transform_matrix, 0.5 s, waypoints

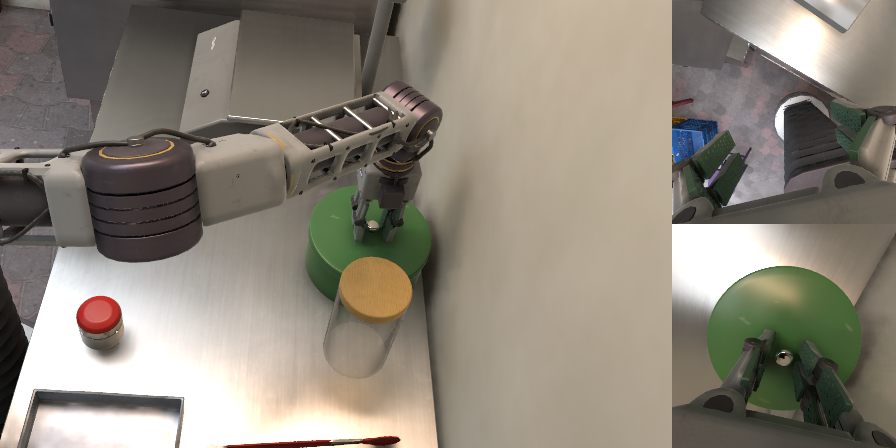R 633 -560 107, 0 0 -100, 77 -64 0, 36. L 422 73 311, -1 0 -100, 0 -100 0, 112. Camera -2 -928 966, 53 36 -77, 70 -70 15
right matrix: 0.642 0.767 0.001 0.633 0.767 -0.642 0.004 -0.560 0.003 -0.002 -1.000 0.107; gripper: 0.036
left matrix: 1.000 -0.001 -0.005 0.422 -0.001 -1.000 -0.003 0.073 -0.005 0.003 -1.000 0.311; gripper: 0.112

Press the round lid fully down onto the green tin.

right matrix: 0.642 0.767 -0.002 0.633 0.767 -0.642 0.006 -0.561 0.003 -0.005 -1.000 0.157; gripper: 0.056
left matrix: 1.000 0.000 -0.006 0.422 0.000 -1.000 -0.003 0.073 -0.006 0.003 -1.000 0.311
